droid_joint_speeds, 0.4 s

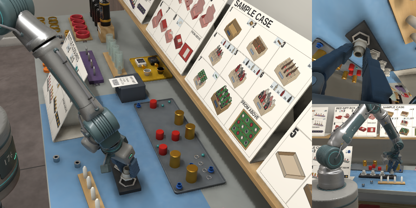R joints 21 41 102 38 39 -110, 595 -113 65, 19 34 -92, -86 51 1, 29. Torso joints 167. Base. Camera 713 -993 881, -2 84 -54, 100 4 2

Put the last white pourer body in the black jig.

[0.01, 0.04, 0.00, 0.03, -0.03, -0.04, 1.00, 0.000, 0.000, 0.000, 0.000]
